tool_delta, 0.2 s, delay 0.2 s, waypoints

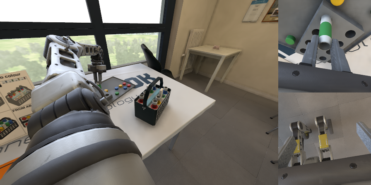R 369 144 -91, 0 100 0, 53 0 -85, 110. L -291 327 577, -8 96 -27, 96 0 -28, 23. Base. Head 58 36. Camera 1191, 0 59 81, 100 0 0

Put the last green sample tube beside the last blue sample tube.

L499500492501501501477 B499500500 E500500
